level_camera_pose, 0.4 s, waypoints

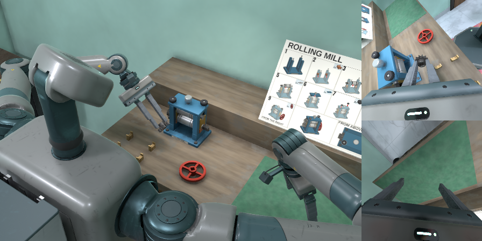R 363 890 708, 33 94 9, -25 0 97, 120. L -66 900 1077, 57 74 -34, -74 29 -61, 28. Base. Camera 1008, 1 64 77, 100 -1 0
R591723427533594509475500597120 L484725519557574466426529439028 B500500500

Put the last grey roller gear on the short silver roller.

R591722427 L474722534569557454438513423000
